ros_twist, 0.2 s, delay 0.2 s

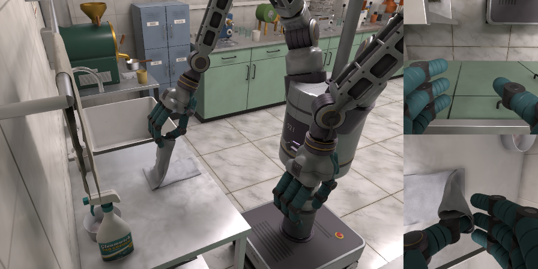R 755 -136 1059, 50 1 -87, 87 0 50, 0, tips 0 -15 230, 37 12 233, 0 14 234, -37 13 234. L 450 383 1007, 0 0 -100, -100 -1 0, 78, tips 0 55 232, 37 -52 235, 0 -51 235, -37 -52 235. Camera 1034 857 1695, -36 -78 -52, -91 42 0

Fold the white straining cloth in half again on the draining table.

right_twist: {linear: {x: 0.175, y: 0.004, z: 0.033}, angular: {x: 0.00, y: 0.22, z: -0.03}}
right_gripper: {position: 0.000}
right_thumb: {thumb_x: 0.000, thumb_y: 0.000, thumb_z: 0.000}
right_index: {index_x: 0.000, index_y: 0.000, index_z: 0.000}
right_middle: {middle_x: 0.000, middle_y: 0.000, middle_z: 0.000}
right_ring: {ring_x: 0.000, ring_y: 0.000, ring_z: 0.000}
left_twist: {linear: {x: 0.042, y: -0.227, z: 0.001}, angular: {x: 0.00, y: 0.00, z: 0.00}}
left_gripper: {position: 0.043}
left_thumb: {thumb_x: 0.000, thumb_y: -0.033, thumb_z: 0.000}
left_index: {index_x: 0.000, index_y: 0.038, index_z: 0.000}
left_middle: {middle_x: 0.000, middle_y: 0.037, middle_z: 0.000}
left_ring: {ring_x: 0.000, ring_y: 0.035, ring_z: 0.000}
